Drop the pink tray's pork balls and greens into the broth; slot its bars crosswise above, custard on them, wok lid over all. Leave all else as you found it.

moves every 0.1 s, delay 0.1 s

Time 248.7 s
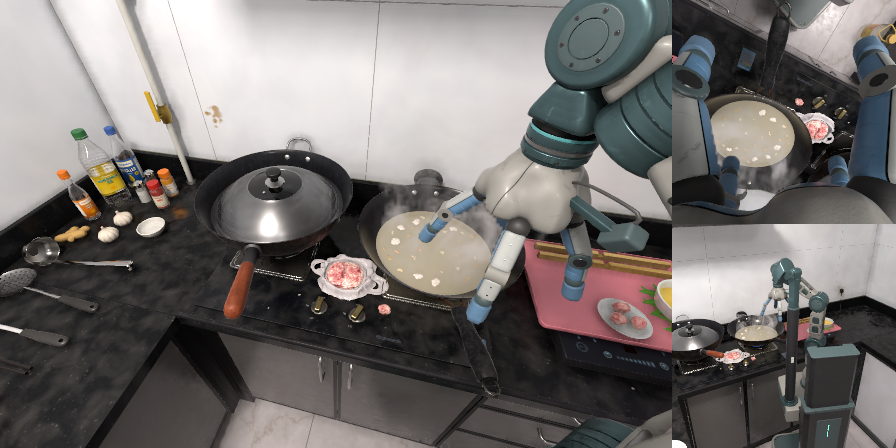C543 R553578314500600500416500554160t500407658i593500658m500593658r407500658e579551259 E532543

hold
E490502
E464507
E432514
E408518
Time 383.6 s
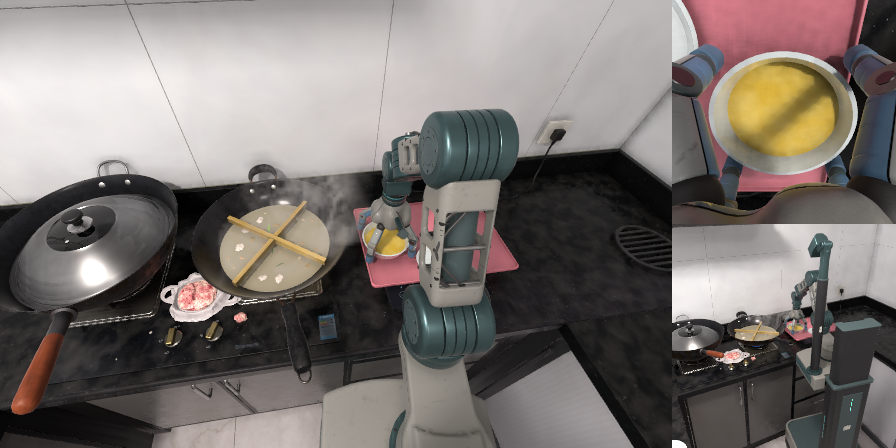C549 R536670382500600500420500560146t500418658i582500658m500583658r418500658e540556329 E502549

Rt500511500i490500500m500489500r511500500
Rt500511500i490500500m500489500r511500500
Rt500498500i502500500m500489500r498500500
Rt500507501i490500501m500490501r511500501
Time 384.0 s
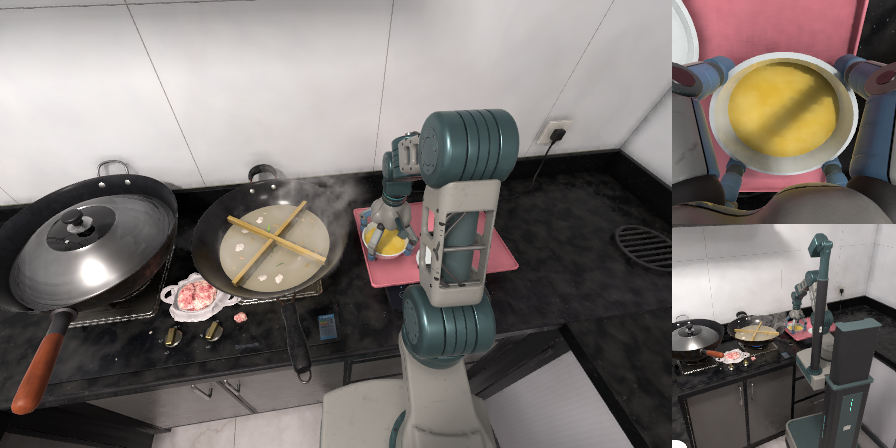C549 R536670382500600500420500560125t500428657i573500658m500572658r427500657e540556329 E502549

Rt500517500i476500500m500478500r525500500
R500498500t500526499i464500498m500468498r537500498
R500490500t500524499m500467498
R500480500
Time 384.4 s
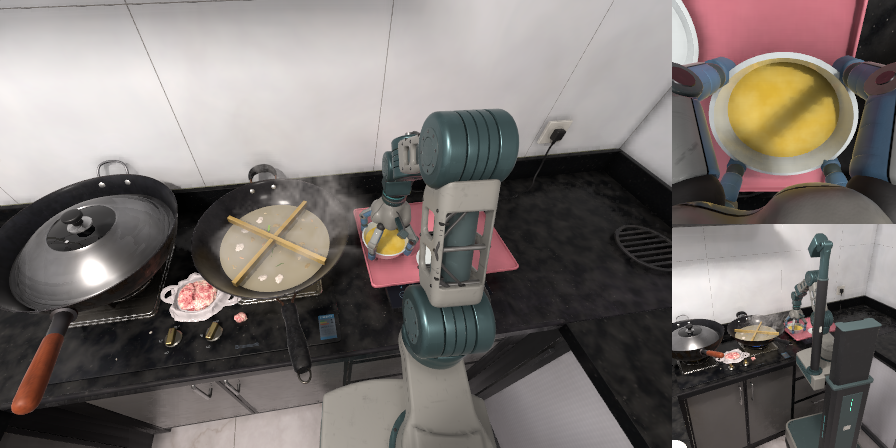C549 R536669382500600500420500560121t500430657i572500658m500570658r428500658e540556328 E502549

R499475500
R499476500t500522500
R499485500
hold
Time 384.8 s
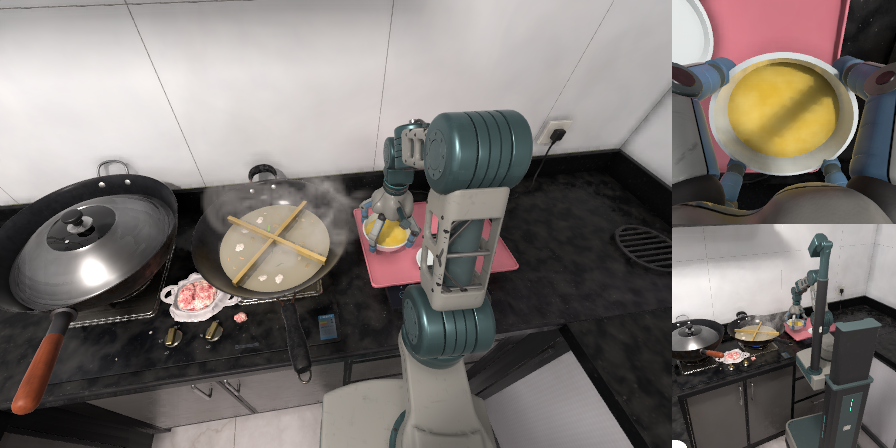C549 R535660382500600500420500560121t500430657i572500658m500570658r428500658e541554323 E502549

hold
hold
R499489500
R498479499
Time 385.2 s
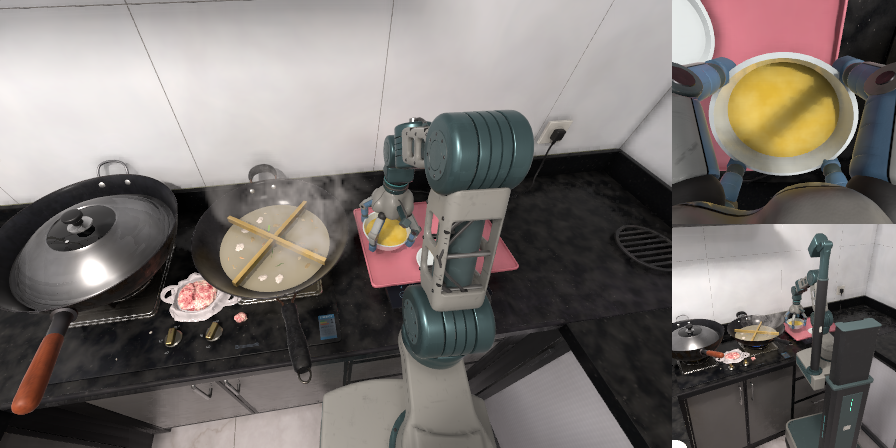C549 R535659382500600500420500560121t500430657i572500658m500570658r428500658e541554323 E502549

R496469499
R493465499
R487466499
R482471498
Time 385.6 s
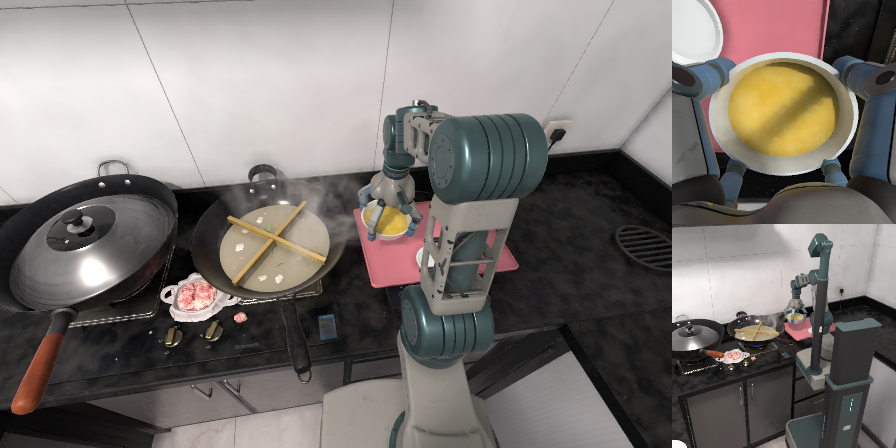C549 R533646382500600500420500561121t500430657i572500658m500570658r428500658e540552317 E502549

R475479498
R469486498
R461492498
R455496498
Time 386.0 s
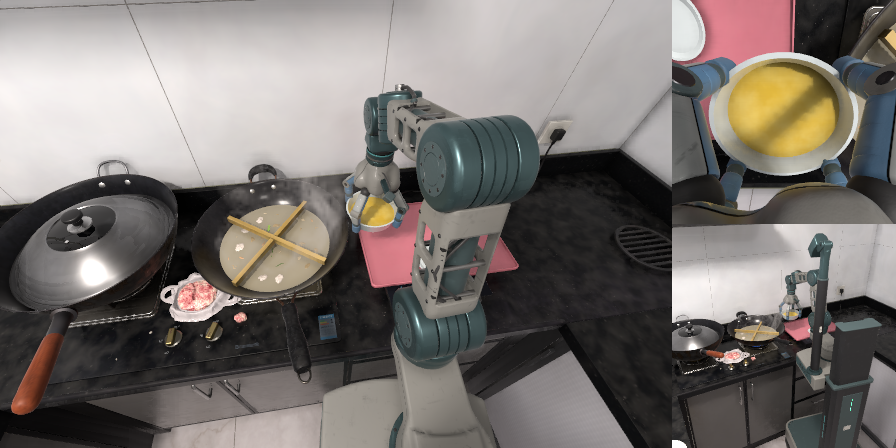C549 R521638381500600500420500561121t500430657i571500658m500570658r428500658e536551314 E502549

R453497498
R453497498
R454498497
R455499498
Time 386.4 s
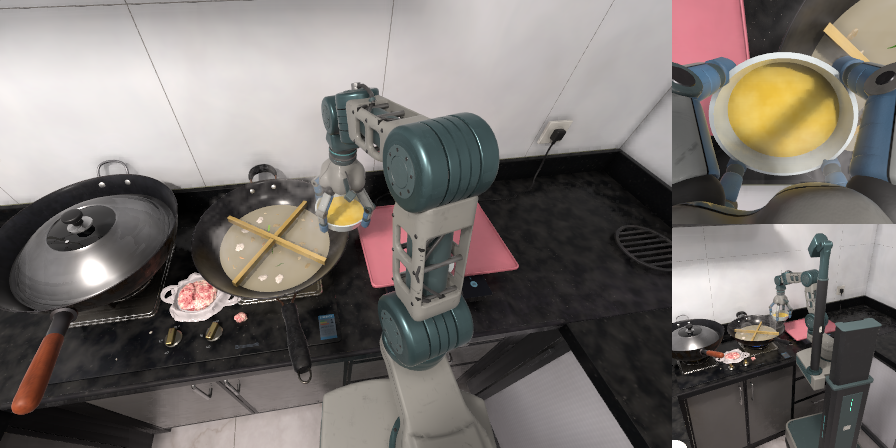C549 R501637380500600500420500561121t500430657i571500658m500570658r428500658e527552315 E502549

R455500498
R455500498
R454500497
R454500496i467499498r535499498
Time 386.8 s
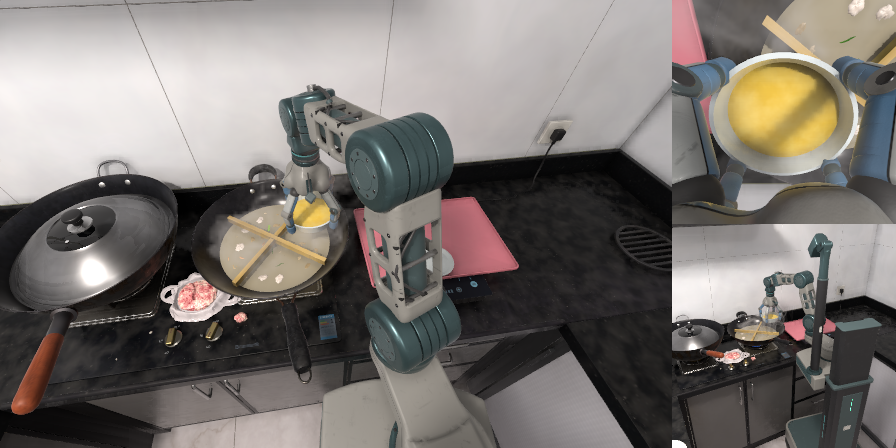C549 R481637380500600500420500561121t500430657i571500658m500570658r428500658e517554318 E502549

R455501496i467499498r535499498
R457502497i467499498m499467498r535499498
R465507498i467499498m499467498r535499498
R474513499i467499498m499467498r535499498
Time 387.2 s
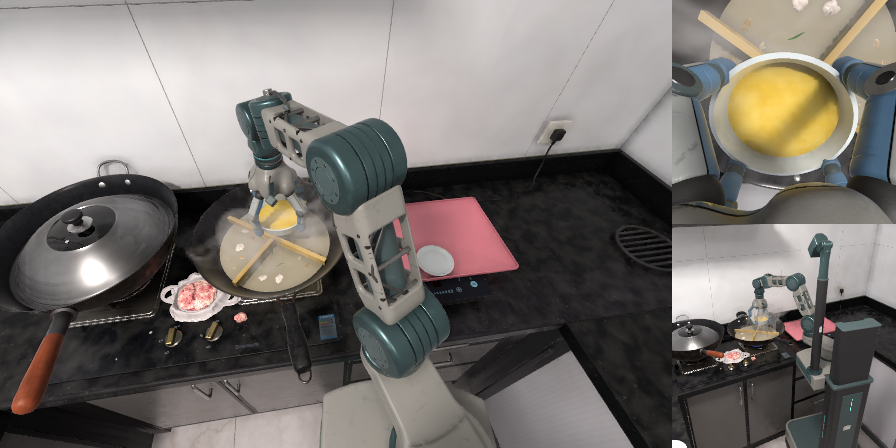C549 R462638378500600500420500560121t500430657i571500658m500570658r428500658e505557321 E502549

R485520500i467499498m499467498r535499498
R493524499i467498499m499467498r535499498
R498522499i467498499m499467498r535498498
R500515500i467498498m499467498r535498498
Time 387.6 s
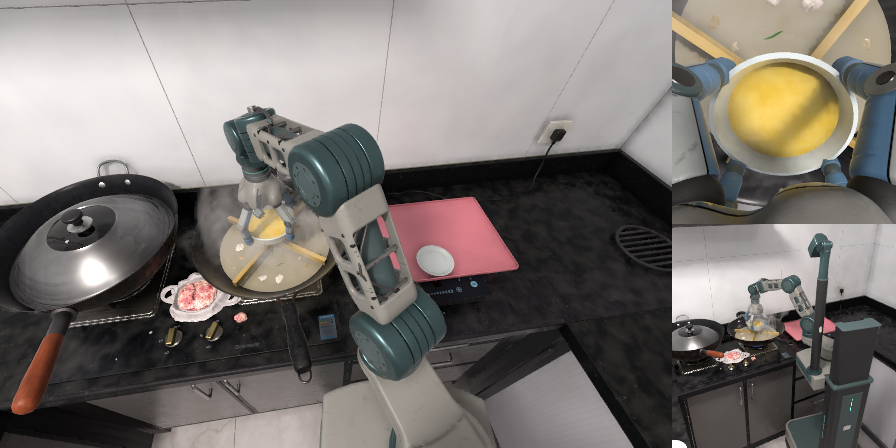C549 R456648378500600500420500560121t500430657i571500658m500570658r428500658e499561324 E502549

R501508500i467498498m499467498r535498498
Ri467498498m499467498r535498498
Ri467498498m499467498r535498498
Ri467498498m499467498r535498498
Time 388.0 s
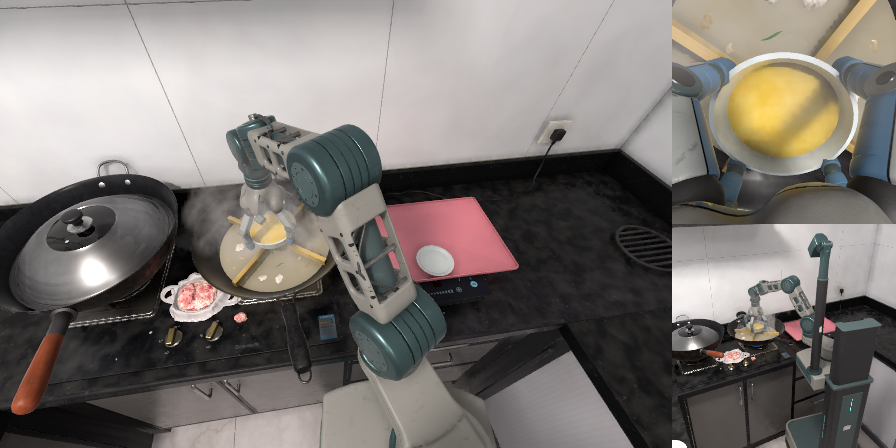C549 R456651378500600500420500560121t500430657i571500658m500570658r428500658e499562325 E502549

R501499500i467498498m499467498r535498498
R501502500i467498498m499467498r535498498
R501505500i467498498m499467498r535498498
R501507500i467498498m499467498r535498498
